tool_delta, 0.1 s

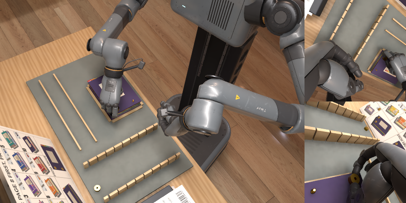R -67 1046 661, 0 100 -2, -19 -2 -98, 6, tips 18 29 108, 25 59 109, 6 45 64, -14 42 57. L 86 834 537, -30 36 88, 5 -92 39, 5, tips 17 -36 124, 24 -58 124, 6 -58 124, -14 -58 121. Camera 1091, 5 83 56, 100 -6 0

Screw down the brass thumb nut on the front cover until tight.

R501500500500500500494t501505498i499495498m500500500r500500500 L500500500t501499500i500501500m500500500r500500500
